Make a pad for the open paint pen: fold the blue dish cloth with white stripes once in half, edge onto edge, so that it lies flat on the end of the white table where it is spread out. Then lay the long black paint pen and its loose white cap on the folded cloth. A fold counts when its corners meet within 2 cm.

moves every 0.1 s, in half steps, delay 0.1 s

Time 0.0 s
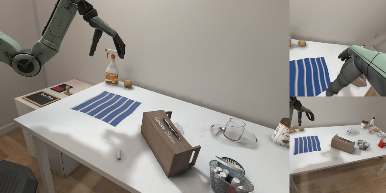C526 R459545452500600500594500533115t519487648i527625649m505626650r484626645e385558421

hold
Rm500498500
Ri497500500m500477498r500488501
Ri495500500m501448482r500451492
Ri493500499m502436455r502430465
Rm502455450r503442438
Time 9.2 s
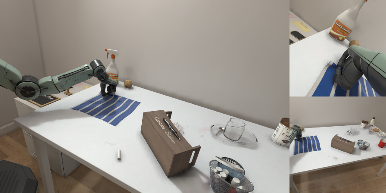C526 R450628504500600500541499591000t523544626i525571627m508554576r486551568e371593431

R499506492i500497501
R497506492t500502500i500497501
Rt500502500i500497500
Rt500503500i500497500
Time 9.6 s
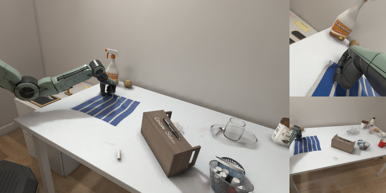C526 R450628503500600501541499591000t523546626i525568627m508554576r486552568e370594431

R500508498i500497500
Rt500503500
R500510498i500496500
hold
Rt501503499
Rt501504499
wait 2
R500502498i501496499
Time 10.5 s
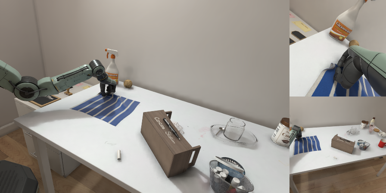C526 R450628503500600501541499591000t523548626i525567628m508554576r486552568e370594431

R499492496
R499480496500500500500i501495499
R499468494502500498500t500505498
R496454488506500497500
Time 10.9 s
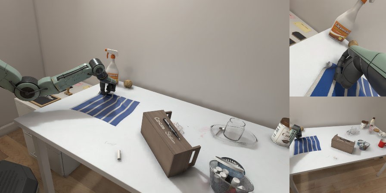C526 R450625502500600501541499591000t523547627i525566629m508554576r486552568e371594431

R493444481508500497500i501495498
R487438472510500496500t501506498
R482436463510500496500
R477442449512500496500
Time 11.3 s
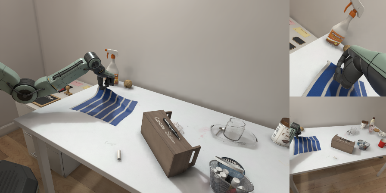C526 R447613497504600507541492591000t523548628i526566630m508554576r486552568e370595428

R472450440512498496500
R468464432512498496500i500494497
R466476429512500496500
R465490425512500498500
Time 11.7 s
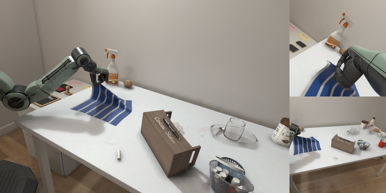C526 R441602484509598516540482590000t522548628i525566630m508554576r486552568e366601420

R465504423514500498500t501506497
R465518425513500496500
R466530431513498496500
R471542438512498496500
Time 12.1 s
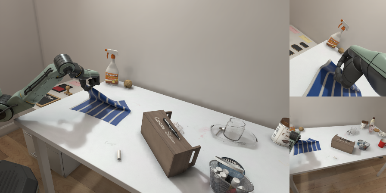C526 R433604468513596526540471587000t522548628i525566630m508554576r486552568e355610408

R475550445510500496500
R481550457510500496500
R484548466508500499500
R487548474506500499500
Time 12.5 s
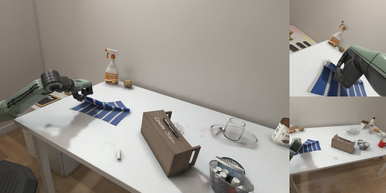C526 R428614457516593534538462584000t522548628i525566630m508554576r486552568e341616400

R490544479506500497500
R493536485504500497500
R494526491504500499500
R497514494t500501499i500499499m500499503r500499502
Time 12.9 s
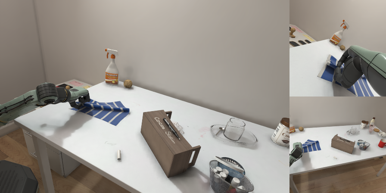C526 R426623453517591538537458583000t522548628i525566630m508554576r486552568e332618398

R500504498t500491500i499508500m500498509r500497507
Rt500485501i498514501m500499508r500499508
Rt500485501i498514501r500499507
Rm500500503r500499506
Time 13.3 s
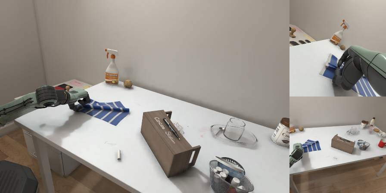C526 R426624453517591539537458583009t522537628i523576630m508552584r487550575e331619397

Rm500500506
hold
Rt500497501
hold
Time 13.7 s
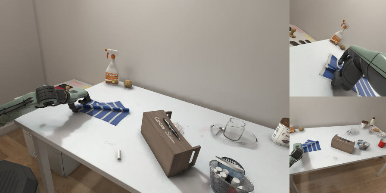C526 R426623453517591538537458583015t522533628i523581630m508553590r487549580e331619397

hold
R502480502t500493501i499504500
R505458507t500489500i499507500
R519442517498498500500t500492500
R535440525494496501500t500498500
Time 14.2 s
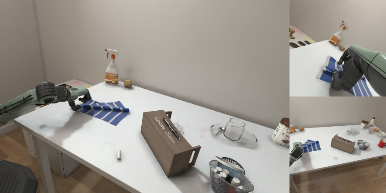C526 R427619453517591538537458583024t522526629i522585630m508553590r487549580e334618398

R559460535487494504500t500501500
R576484542479490508500
R585496545477488508500
R587500546477488506500
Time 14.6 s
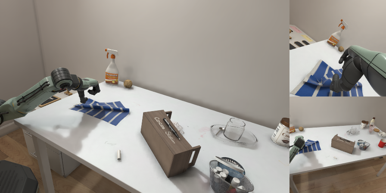C526 R438610460512595530534468588028t522524629i522588630m508553590r487549580e354611403

R583502545479490506500
R578504542479492506500
R571506537480492503500
R561508534484492503500
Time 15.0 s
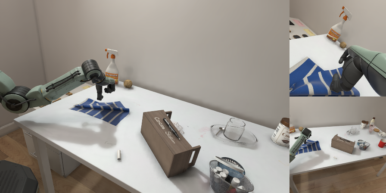C526 R456611469504599514528486595028t522524629i522588630m508553590r487549580e376596412

R556510531484492503500
R550520532486494500500
R544536533492496499500
R531546529
